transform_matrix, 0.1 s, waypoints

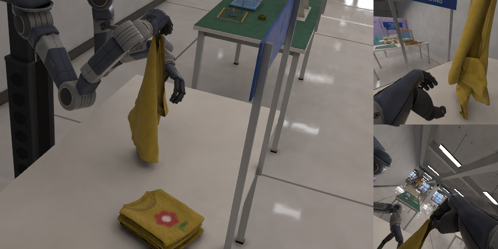R 481 -96 505, 0 74 -67, 0 67 74, 0, tips 13 38 125, 21 49 125, 4 49 126, -12 47 122, -28 49 109. L 463 63 192, 0 -62 -78, -95 24 -19, 56, tips 15 -11 124, 21 -82 125, 4 -82 125, -12 -83 122, -27 -85 109. Base. Camera 1116 -1482 1051, -29 82 -50, 91 39 11
right matrix: -1.000 -0.003 0.002 0.481 0.000 0.667 0.745 -0.096 -0.003 0.745 -0.667 0.505; gripper: 0.000; thumb: 0.013 0.038 0.125; index: 0.021 0.049 0.125; middle: 0.004 0.049 0.126; ring: -0.012 0.047 0.122; little: -0.028 0.049 0.109
left matrix: -0.309 -0.951 0.002 0.463 -0.743 0.240 -0.625 0.063 0.594 -0.194 -0.781 0.192; gripper: 0.056; thumb: 0.015 -0.011 0.124; index: 0.021 -0.082 0.125; middle: 0.004 -0.082 0.125; ring: -0.012 -0.083 0.122; little: -0.027 -0.085 0.109
base: 0.000 0.000 0.000

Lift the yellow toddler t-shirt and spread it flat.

right matrix: -1.000 -0.019 -0.018 0.481 -0.026 0.665 0.746 -0.095 -0.002 0.747 -0.665 0.506; thumb: 0.019 0.073 0.108; index: 0.019 0.030 0.116; middle: 0.005 0.038 0.120; ring: -0.012 0.046 0.122; little: -0.028 0.050 0.109
left matrix: -0.307 -0.952 0.005 0.463 -0.746 0.237 -0.623 0.062 0.591 -0.195 -0.782 0.192; gripper: 0.057; thumb: 0.015 -0.010 0.125; index: 0.020 -0.083 0.125; ring: -0.013 -0.082 0.122; little: -0.027 -0.084 0.109
base: 0.001 0.000 0.000
